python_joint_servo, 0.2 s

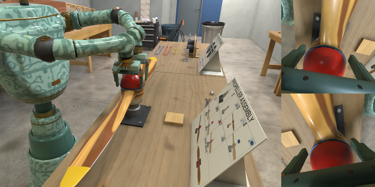R joints 86 -5 -78 43 -126 102 94, 563 52 1055, -3 22 -98, -98 -19 -1, 107. L joints 103 30 -110 81 -96 79 125, 545 145 1057, 4 -19 -98, 98 19 1, 106. Torso joints 410. Base. Camera 967 -705 1433, -37 82 -44, 91 42 0
right.servo_j([1.503, -0.092, -1.367, 0.745, -2.202, 1.777, 1.644])
right.gripper.move(0.107)
left.servo_j([1.799, 0.524, -1.917, 1.413, -1.681, 1.376, 2.181])
left.gripper.move(0.106)
torso.move(0.410)
base.move(0.000, 0.000, 0.000)

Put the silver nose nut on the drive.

right.servo_j([1.514, -0.075, -1.368, 0.766, -2.198, 1.791, 1.643])
right.gripper.move(0.110)
left.servo_j([1.813, 0.539, -1.917, 1.424, -1.678, 1.389, 2.171])
left.gripper.move(0.110)
